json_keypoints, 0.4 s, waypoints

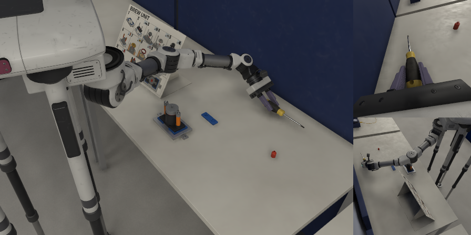R 924 74 38, 31 -76 -57, -92 -38 0, 33. Base. Camera 164 -881 988, 24 71 -66, 95 -33 0
{"arm": {"points": [886.8, 164.6, 107.1, 948.8, 83.8, 38.3, 900.1, 63.7, 38.3]}, "base": [0.0, 0.0, 0.000]}

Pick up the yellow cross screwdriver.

{"arm": {"points": [860.4, 156.7, 168.4, 916.4, 82.5, 91.9, 899.3, 72.2, 91.9]}, "base": [-0.2, -0.1, 0.000]}
